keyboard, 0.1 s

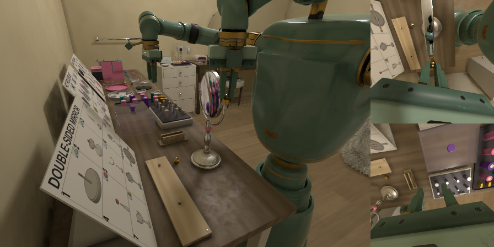R -140 206 835, 0 100 0, -45 0 89, 45. L 114 162 497, 0 100 0, 100 0 3, 12. Camera 459, 1 45 89, 100 -2 0

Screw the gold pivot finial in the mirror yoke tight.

L> x12
